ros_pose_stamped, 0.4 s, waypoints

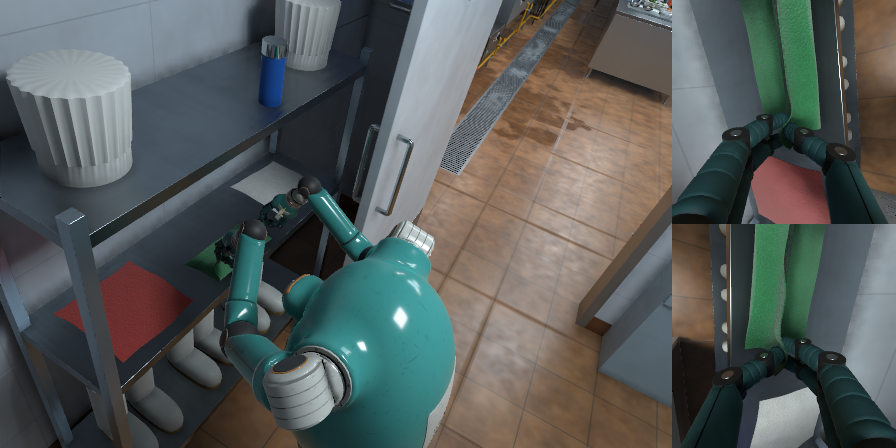R 511 -386 876, 53 10 -84, 82 17 54, 0, tips 0 -7 146, 12 2 147, -12 3 147. L 518 -174 874, 53 -15 -84, -80 23 -55, 0, tips 0 8 145, 12 -3 148, -12 0 147. Camera -134 662 1950, 27 -72 -64, -86 -48 18
right_pose: {position: {x: 0.5105, y: -0.3858, z: 0.8762}, orientation: {x: 0.608, y: 0.742, z: 0.217, w: 0.183}}
right_gripper: {position: 0.0000}
right_thumb: {thumb_x: 0.0000, thumb_y: -0.0073, thumb_z: 0.1455}
right_index: {index_x: 0.0115, index_y: 0.0024, index_z: 0.1474}
right_middle: {middle_x: -0.0115, middle_y: 0.0026, middle_z: 0.1469}
left_pose: {position: {x: 0.5181, y: -0.1743, z: 0.8741}, orientation: {x: -0.576, y: 0.765, z: -0.229, w: 0.172}}
left_gripper: {position: 0.0000}
left_thumb: {thumb_x: 0.0000, thumb_y: 0.0077, thumb_z: 0.1454}
left_index: {index_x: 0.0115, index_y: -0.0029, index_z: 0.1478}
left_middle: {middle_x: -0.0115, middle_y: -0.0004, middle_z: 0.1468}

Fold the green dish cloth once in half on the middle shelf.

right_pose: {position: {x: 0.5543, y: -0.3886, z: 0.8396}, orientation: {x: 0.617, y: 0.753, z: 0.173, w: 0.150}}
right_thumb: {thumb_x: 0.0000, thumb_y: 0.0176, thumb_z: 0.1312}
right_index: {index_x: 0.0115, index_y: -0.0186, index_z: 0.1359}
right_middle: {middle_x: -0.0115, middle_y: -0.0173, middle_z: 0.1363}
left_pose: {position: {x: 0.5633, y: -0.1724, z: 0.8354}, orientation: {x: -0.563, y: 0.789, z: -0.198, w: 0.147}}
left_thumb: {thumb_x: 0.0000, thumb_y: -0.0171, thumb_z: 0.1309}
left_index: {index_x: 0.0115, index_y: 0.0185, index_z: 0.1359}
left_middle: {middle_x: -0.0115, middle_y: 0.0191, middle_z: 0.1356}
